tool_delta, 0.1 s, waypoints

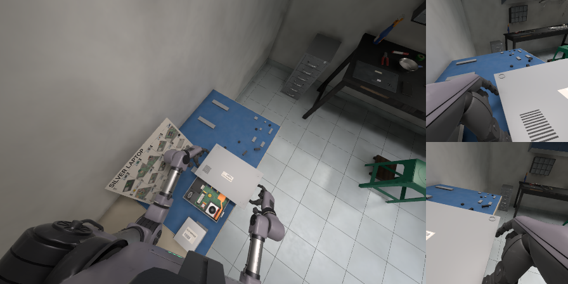R 238 854 19, -35 89 27, 65 2 76, 56, tips 15 -2 124, 25 95 126, 5 44 74, -11 40 66, -27 38 60. L -61 853 222, 38 89 -24, -48 -3 -88, 57, tips 14 2 125, 25 -95 126, 5 -44 74, -11 -40 66, -27 -38 59. Base. Head 19 69. Camera 1710, 0 93 36, 100 0 0

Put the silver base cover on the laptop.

R502500500500500500501t502500500i500500500m500500500r500500500l500500500 L502500500501501499501t503500500i500500500m500500500r500500500l500500500 B500500500 E500498
